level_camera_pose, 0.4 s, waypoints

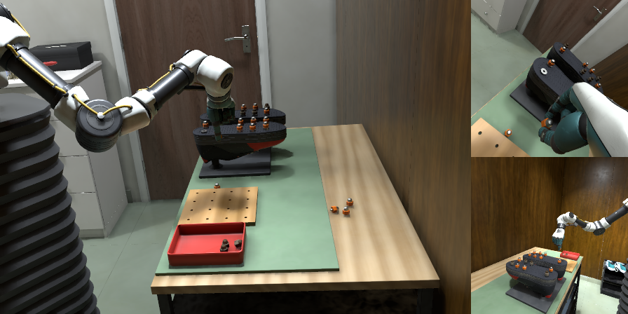R -90 459 1278, 1 100 0, -5 1 100, 5, tips 15 33 124, 16 61 125, 7 45 63, -10 42 56, -22 41 51. Base. Camera 1439, -3 38 92, 100 9 0
R477615570501600500495501600005t500500500i500500500m500500500r500500500l500500500 B500500500

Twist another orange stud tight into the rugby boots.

R466607596500600500441500581000t501513496i502488496l501499501
